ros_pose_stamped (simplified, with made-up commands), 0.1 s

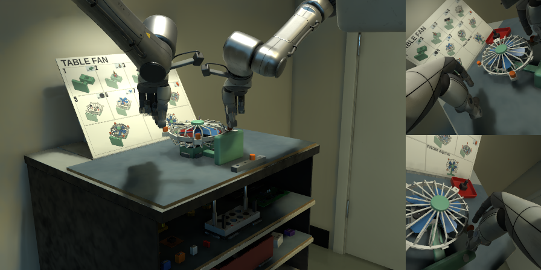R 571 -97 84, 0 0 -100, 79 -61 0, 10, tips 17 32 123, 18 69 124, 7 48 69, -11 46 61. L 587 122 117, 0 0 -100, -93 38 0, 15, tips 16 -28 122, 18 -73 123, 7 -47 80, -11 -44 71. Camera -245 675 346, 75 -62 -25, -64 -77 -2
right_pose: {position: {x: 0.5707, y: -0.0966, z: 0.0839}, orientation: {x: 0.898, y: 0.440, z: 0.001, w: 0.002}}
right_gripper: {position: 0.0099}
right_thumb: {thumb_x: 0.0167, thumb_y: 0.0325, thumb_z: 0.1225}
right_index: {index_x: 0.0180, index_y: 0.0688, index_z: 0.1236}
right_middle: {middle_x: 0.0071, middle_y: 0.0484, middle_z: 0.0690}
right_ring: {ring_x: -0.0106, ring_y: 0.0461, ring_z: 0.0613}
left_pose: {position: {x: 0.5867, y: 0.1220, z: 0.1172}, orientation: {x: 0.558, y: -0.830, z: 0.001, w: 0.000}}
left_gripper: {position: 0.0154}
left_thumb: {thumb_x: 0.0161, thumb_y: -0.0284, thumb_z: 0.1216}
left_index: {index_x: 0.0175, index_y: -0.0731, index_z: 0.1233}
left_middle: {middle_x: 0.0071, middle_y: -0.0467, middle_z: 0.0797}
left_ring: {ring_x: -0.0108, ring_y: -0.0436, ring_z: 0.0708}

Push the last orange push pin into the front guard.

right_pose: {position: {x: 0.5638, y: -0.0939, z: 0.1100}, orientation: {x: 0.892, y: 0.452, z: 0.000, w: 0.002}}
right_gripper: {position: 0.0160}
right_thumb: {thumb_x: 0.0162, thumb_y: 0.0278, thumb_z: 0.1226}
right_index: {index_x: 0.0177, index_y: 0.0725, index_z: 0.1236}
right_middle: {middle_x: 0.0071, middle_y: 0.0484, middle_z: 0.0750}
right_ring: {ring_x: -0.0106, ring_y: 0.0450, ring_z: 0.0673}
left_pose: {position: {x: 0.5864, y: 0.1219, z: 0.1175}, orientation: {x: 0.558, y: -0.830, z: 0.001, w: 0.000}}
left_gripper: {position: 0.0156}
left_thumb: {thumb_x: 0.0164, thumb_y: -0.0283, thumb_z: 0.1216}
left_middle: {middle_x: 0.0071, middle_y: -0.0467, middle_z: 0.0798}
left_ring: {ring_x: -0.0108, ring_y: -0.0433, ring_z: 0.0704}
